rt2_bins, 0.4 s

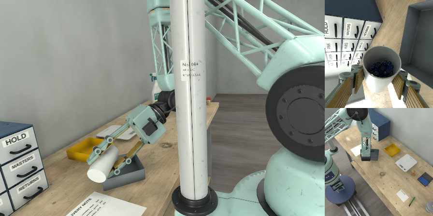R 111 554 1005, -74 48 -47, 32 -37 -87, 61. Camera -354 115 1352, 88 39 -27, 39 -92 -7

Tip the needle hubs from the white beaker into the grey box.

0 131 133 128 102 161 107 181
